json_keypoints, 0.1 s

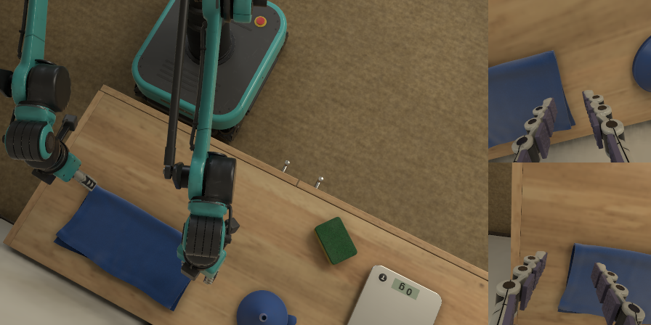R 734 113 104, 0 0 -100, 8 100 0, 60. L 792 447 81, 20 -2 -98, 9 100 -1, 36. Camera 809 567 1219, -23 -12 -96, -46 89 0
{"right": {"points": [734.5, 112.1, 224.4, 730.9, 72.8, 104.3, 737.3, 152.4, 104.6]}, "left": {"points": [767.9, 450.2, 199.0, 794.6, 475.4, 81.3, 789.3, 419.2, 81.6]}}

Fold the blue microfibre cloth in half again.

{"right": {"points": [734.8, 112.1, 224.3, 731.3, 72.7, 104.1, 737.5, 152.4, 104.4]}, "left": {"points": [769.4, 446.6, 195.3, 797.1, 471.7, 77.9, 791.8, 415.5, 78.1]}}
